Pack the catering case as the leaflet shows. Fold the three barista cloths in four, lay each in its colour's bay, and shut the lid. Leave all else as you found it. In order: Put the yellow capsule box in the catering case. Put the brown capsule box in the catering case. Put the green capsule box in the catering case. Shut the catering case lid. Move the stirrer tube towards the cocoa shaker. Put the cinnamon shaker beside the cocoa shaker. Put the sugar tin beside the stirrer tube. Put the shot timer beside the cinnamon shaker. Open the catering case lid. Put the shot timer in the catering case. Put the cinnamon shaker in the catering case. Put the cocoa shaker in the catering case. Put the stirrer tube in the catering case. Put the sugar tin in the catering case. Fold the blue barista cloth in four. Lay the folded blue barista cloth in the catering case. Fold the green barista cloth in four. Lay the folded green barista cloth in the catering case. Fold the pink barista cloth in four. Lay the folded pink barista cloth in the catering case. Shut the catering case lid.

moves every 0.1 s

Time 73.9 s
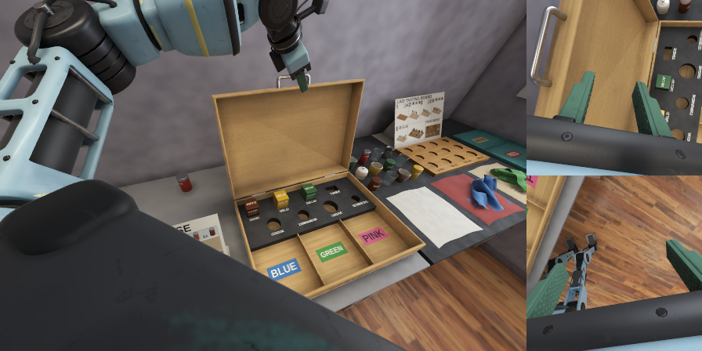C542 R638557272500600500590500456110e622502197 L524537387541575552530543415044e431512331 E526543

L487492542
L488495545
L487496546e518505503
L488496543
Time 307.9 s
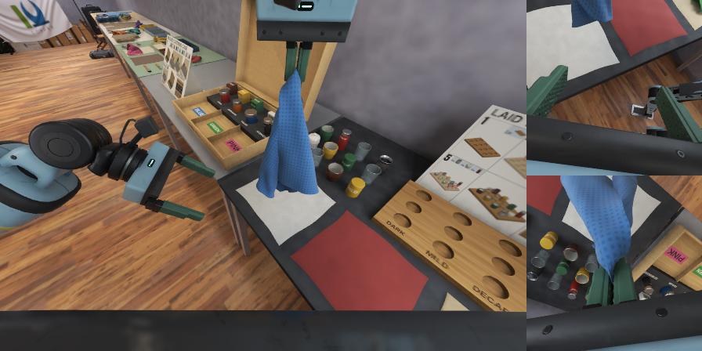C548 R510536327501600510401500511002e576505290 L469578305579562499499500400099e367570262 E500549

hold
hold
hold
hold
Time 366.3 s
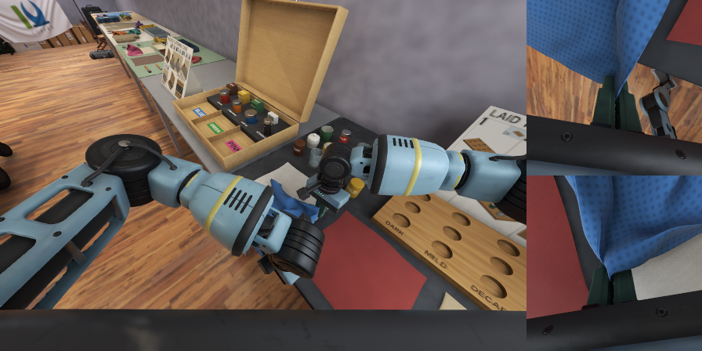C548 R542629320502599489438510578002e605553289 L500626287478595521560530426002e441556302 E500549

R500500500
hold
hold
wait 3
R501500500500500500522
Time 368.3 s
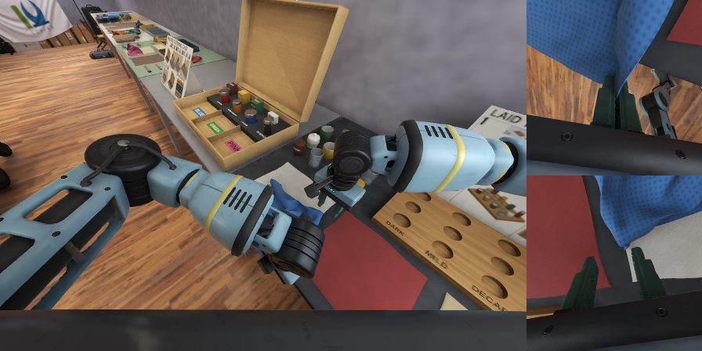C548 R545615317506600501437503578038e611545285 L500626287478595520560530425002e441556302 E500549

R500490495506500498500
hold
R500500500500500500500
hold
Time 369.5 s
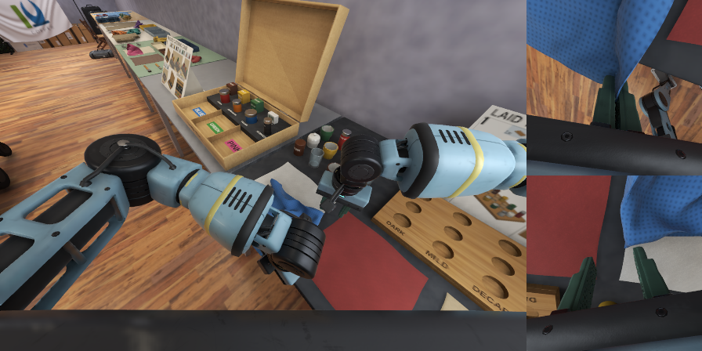C548 R547615316505600505414502551042e614544283 L500626287478595520560530425002e441556302 E500549

R503504502498484501500
R503504501498484501500
R503505501499483501505
R503505501499483500500
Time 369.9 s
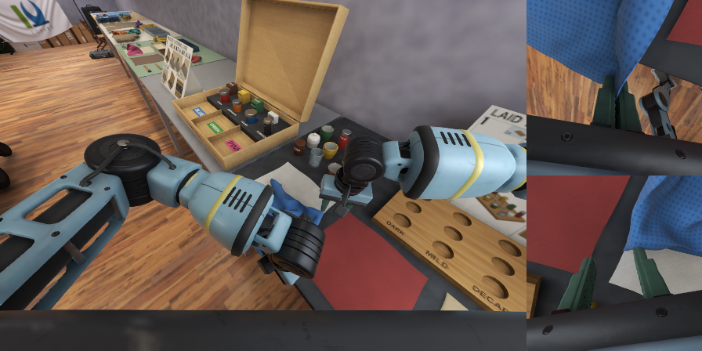C548 R549617317502600504403501524047e615545282 L500626287478595520560530425002e441556302 E500549

R503505501498484500500
R503504501498484501500
R503504502499484501500e501499499
R503505502499484501500e501498499
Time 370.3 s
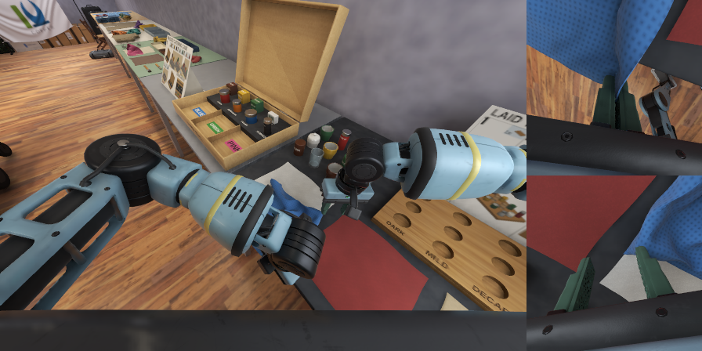C548 R550619317501600501400501500047e616545281 L500626287478595520560530425002e441556302 E500549

R503505501499484500500
R500508502499489500503
R496511504499494500500
R494512505500497500495
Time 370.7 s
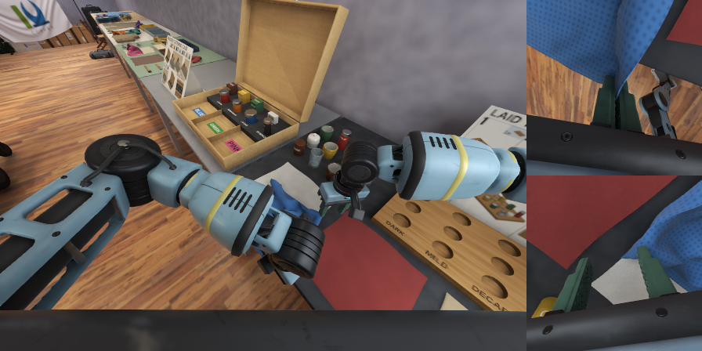C548 R550623318500600500401500485050e614547282 L500626287478595520560530425002e441556302 E500549

R493513505
R493514505
R493513505
R496508503
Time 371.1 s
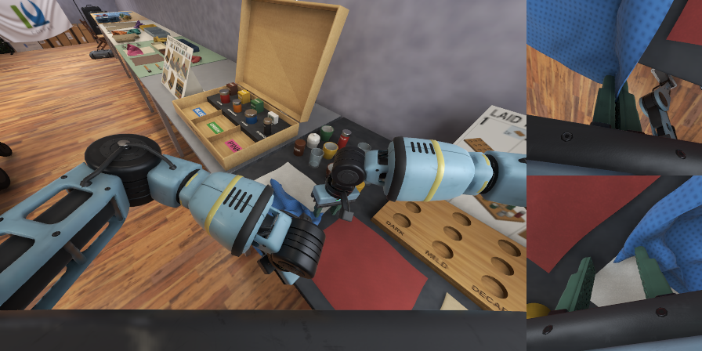C548 R546629321500600500401500484045e611550285 L500626287478595520560530425002e441556302 E500549

hold
R500500501
hold
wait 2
R500501500
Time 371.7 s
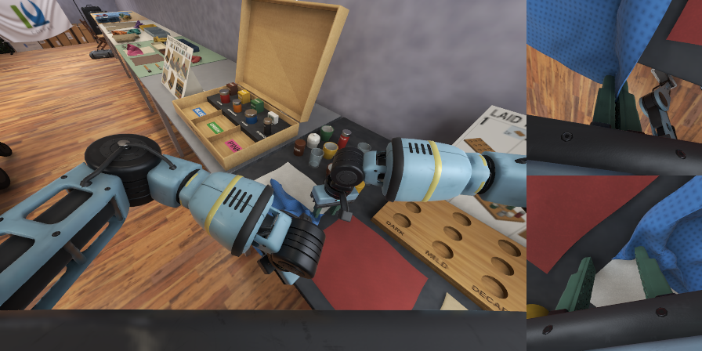C548 R547629321500600500401500484045e611550285 L500626287478595520560530425002e441556302 E500549

R500502500
R499504501
R499504501500501500500
R499504501
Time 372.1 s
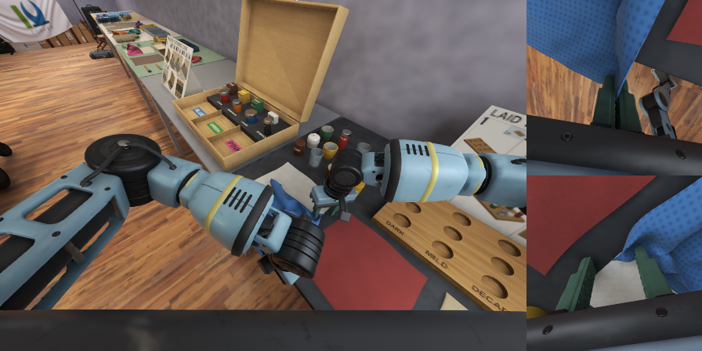C548 R546630322500600500401500485045e610551285 L500626287478595520560530425002e441556302 E500549

R499505501
R500500500
hold
hold
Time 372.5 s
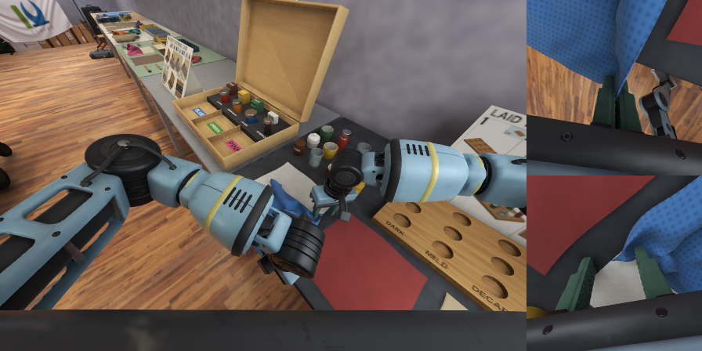C548 R546630322500600500401500485045e610551285 L500626287478595520560530425002e441556302 E500549

hold
hold
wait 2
R500500500500500500485
hold
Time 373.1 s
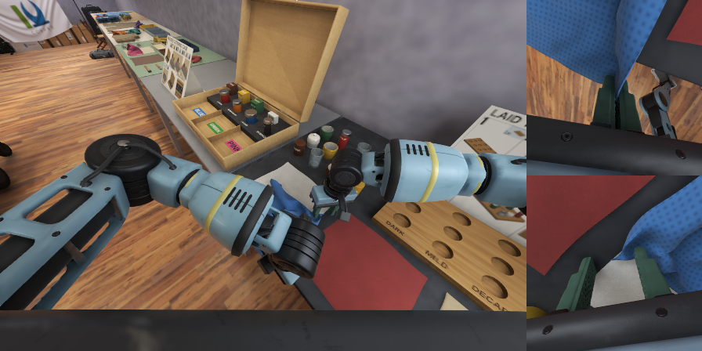C548 R546630322500600500401500485037e610551285 L500626287478595520560530425002e441556302 E500549

hold
R501501500
R501501500500500500485
hold
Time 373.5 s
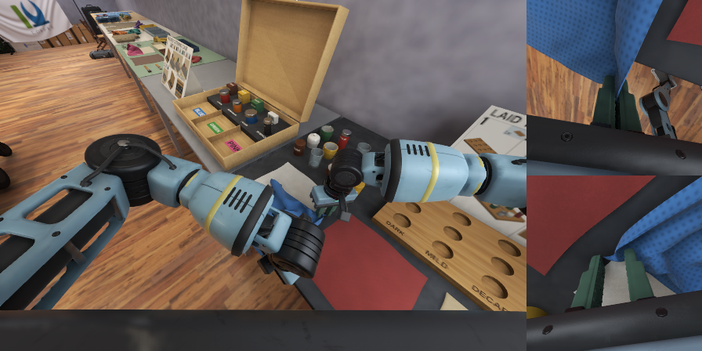C548 R546630322500600500401500485016e610551285 L500626287478595520560530425002e441556302 E500549

R500501500
hold
R500502500
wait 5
R501501500
hold
hold
R500502500
hold
hold
hold
hold
R501501500
hold
hold
R500502500
hold
hold
hold
hold
R501501500
hold
hold
R500502500
hold
hold
hold
hold
R501501500
hold
hold
R500502500
hold
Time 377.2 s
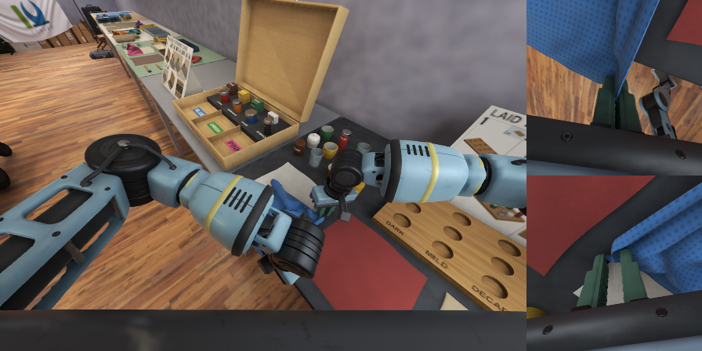C548 R546630322500600500401500485016e610551285 L500626287478595520560530425002e441556302 E500549

hold
hold
hold
R501501500
hold
hold
R500502500
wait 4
R501501500500500500492
R501501500500500500492
R500502500500500500494
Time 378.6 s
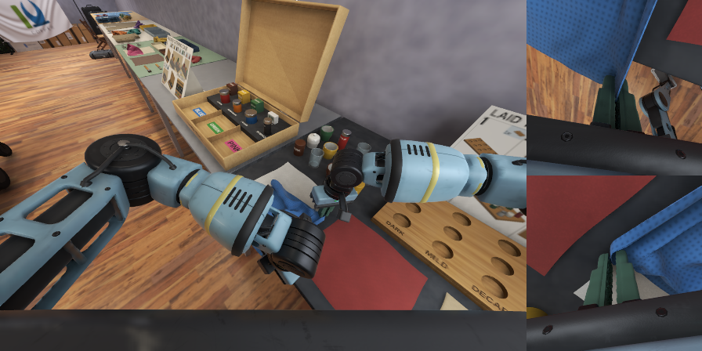C548 R546630321499600500401499485006e611551285 L500626287478595520560530425002e441556302 E500549

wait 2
R501501501
hold
R500501500500500499500
hold
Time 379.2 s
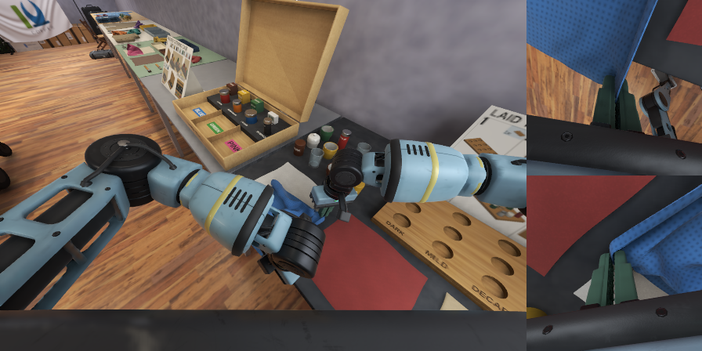C548 R546630321500600500401500485004e610551285 L500626287478595520560530425002e441556302 E500549

R501502501
hold
R501501501
hold
hold
hold
hold
hold
R501502501
hold
hold
R501501501
hold
hold
hold
hold
R501502501
hold
hold
R501501501
hold
hold
hold
hold
R501502501
hold
hold
R501501501
hold
hold
hold
hold
hold
R501502501
hold
hold
R501501501
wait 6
R500499500
R500495499
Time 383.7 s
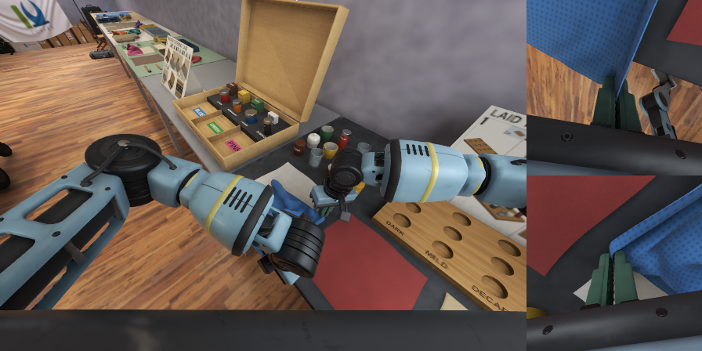C548 R546630321500600500401500485004e610551285 L500626287478595520560530425002e441556302 E500549

R500493499
R499493499
R498493499
R498493499
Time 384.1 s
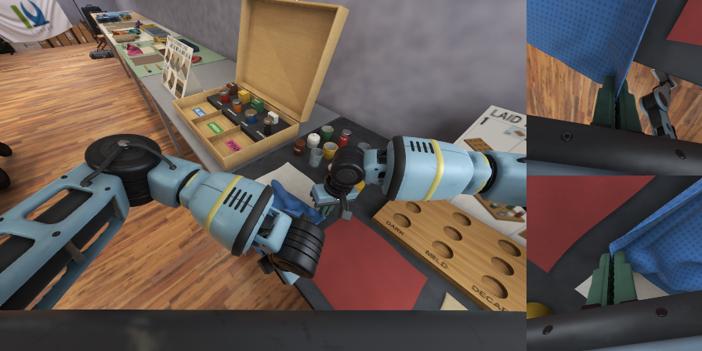C548 R546627321500600500401500485003e611550285 L500626287478595520560530425002e441556302 E500549

R499492499
R499492499
R499495500
hold
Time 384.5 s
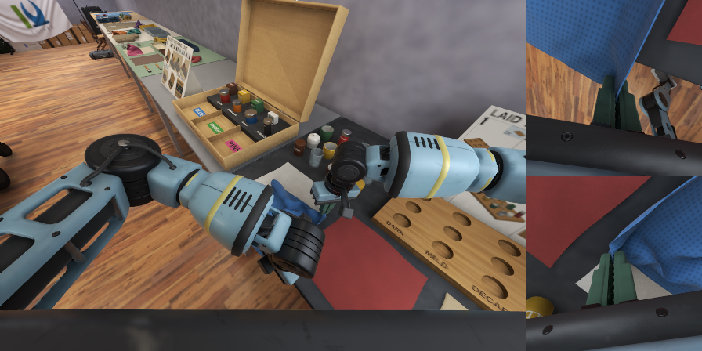C548 R545624320500600500401500485003e611549285 L500626287478595520560530425002e441556302 E500549

hold
hold
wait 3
R498490501499506500500 L499490502499500499500
R495479503498513501500 L497480504497500498500
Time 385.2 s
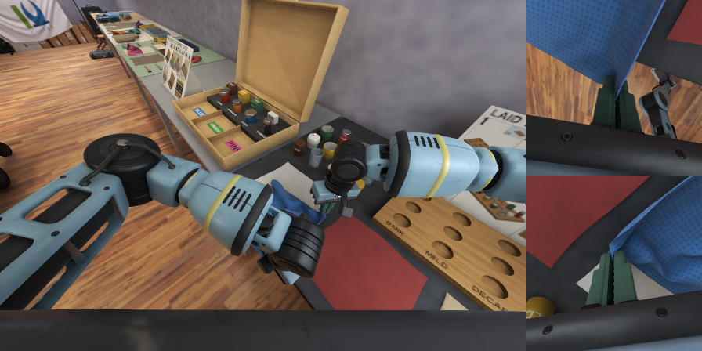C548 R545623320500600499401500489003e610548285 L500624287479596520560529425002e440555302 E500549

R494475505498516501500 L496476505496500497500
R495476504497515500500 L497477505496500497500
R494475503497515500500e495487503 L497477505496500497500
R494474503498515500500e496486503 L496476505496500498500
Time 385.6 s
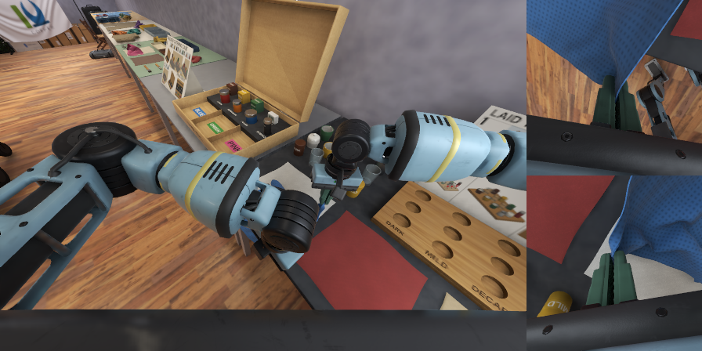C548 R542612322499600496401499512003e609544287 L498614289483598514561521424002e434550303 E500549

R494474504498516501500e496487503 L496476504497500497500
R495476503497516501500 L496477504497500497500
R495474504498515500500 L497475505496500497500
R495477504497515500500 L497476505496500498500
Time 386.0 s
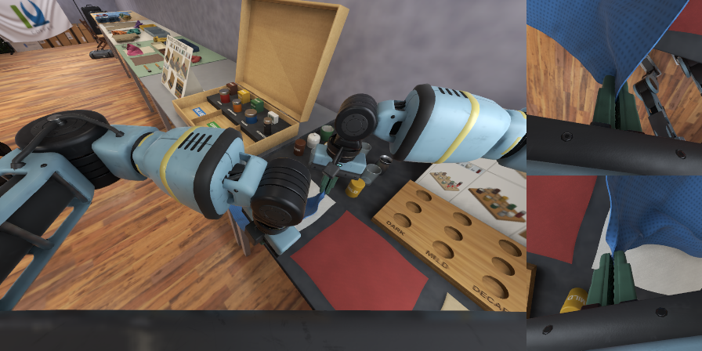C548 R540600324497600493407499536003e607538287 L496603291488599508562514423002e428545303 E500549

R495477505497514501500 L496477506497500498500e490487499
R495477506497513501500 L496477507497500498500e489487498
R493476506497511501500 L496477507497500498500e490488498
R492475506497509502500 L495477506
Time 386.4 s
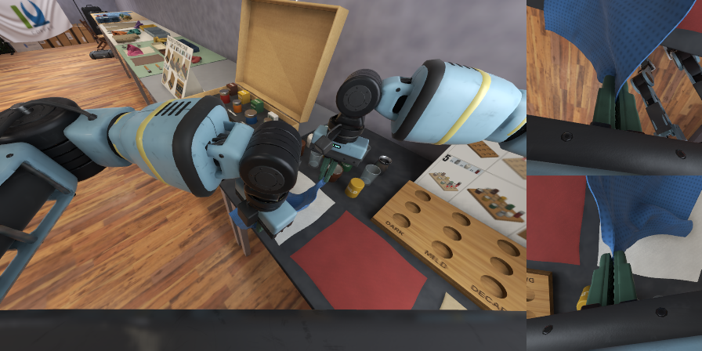C548 R538591326494599490415500552003e605534289 L495594294490599505562510422002e423540302 E500549

R493477505497508503500 L494478505498500499500
R494474505498507503500 L495476506498500498500
R494475505497507503500 L495477506
R494475506496507503500 L495477506499500499500
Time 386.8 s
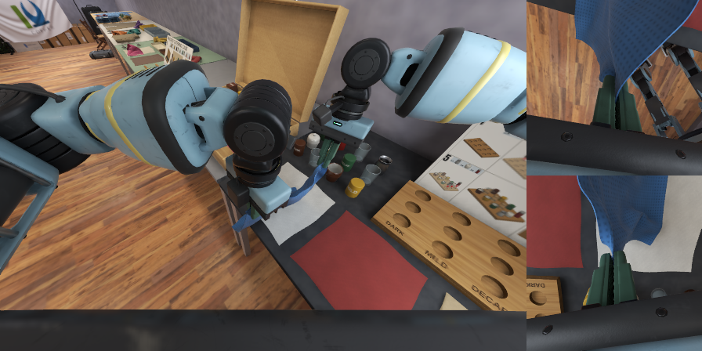C548 R535580328488598487421499562003e603531290 L493584296493600502562506422002e420536301 E500549

R495476507497507503500e493489502 L495477506498500499500e492482496
R495475508497508503500e493488502 L494477507498500499500e491475494
R495475508497508502500e492489502 L495477507498499499500e492480495
R494477507497507502500e491492503 L495478507498499498500e494489497
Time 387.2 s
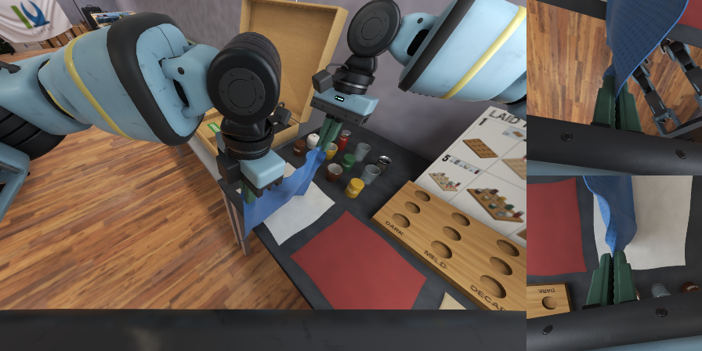C548 R532568332482597483430499572003e599527291 L490573300494600499562503422002e417528299 E500549

R494476508497507503500e491491502 L495477507498500498500e494490496
R494477508497507503500e495495500 L495478506e496485495
R496485505e494494501 L498486503e498488496
R499496501499501500500 Le500496499
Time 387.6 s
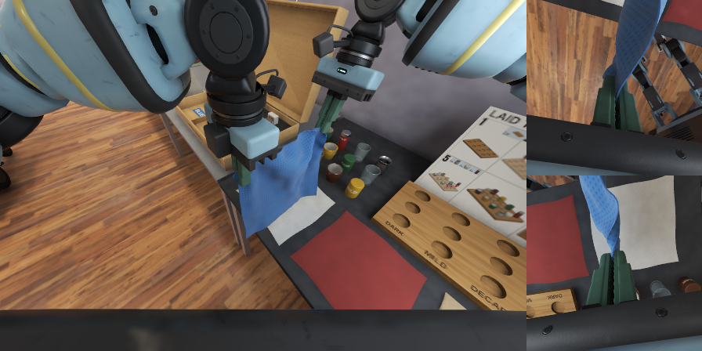C548 R530559335477596482437499578003e596523291 L488564302496600497562500422002e415522298 E500549

R500501500
L500498501
hold
hold
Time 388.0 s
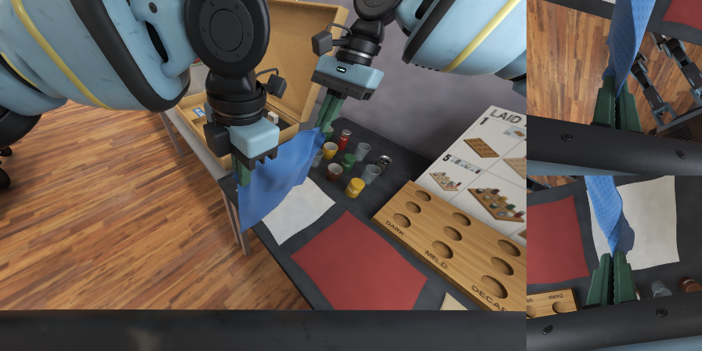C548 R530559335477595481437500578003e595522291 L488564302496600497562500422002e415522298 E500549

hold
hold
hold
hold
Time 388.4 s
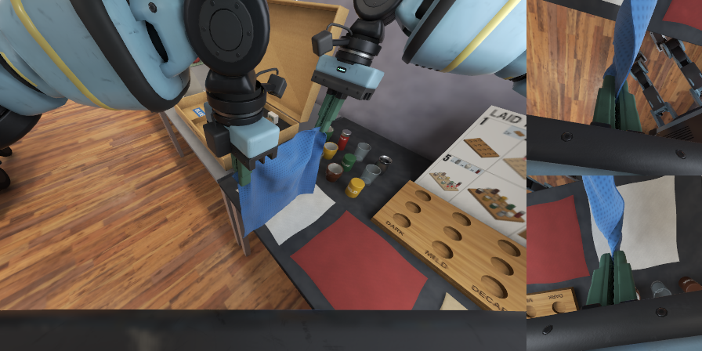C548 R530559335477595481437500578003e595522291 L488564302496600497562500422002e415522298 E500549

hold
hold
hold
hold
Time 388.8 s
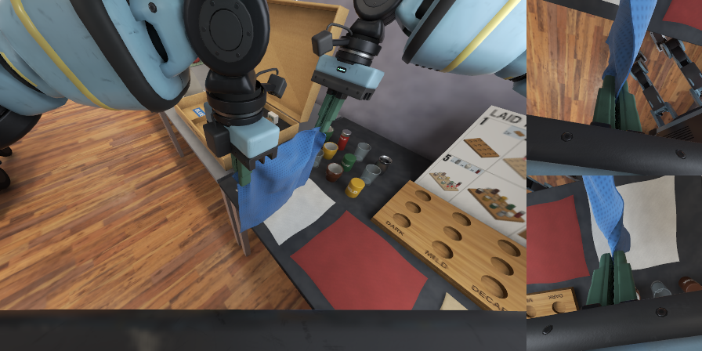C548 R530559335477596481437500578003e595522291 L488564302496600497562500422002e415522298 E500549

hold
hold
hold
hold
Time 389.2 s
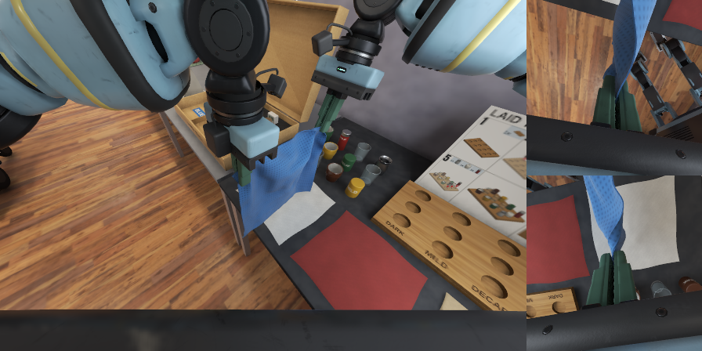C548 R530559335477595481437500578003e595522291 L488564302496600497562500422002e415522298 E500549

hold
hold
hold
hold
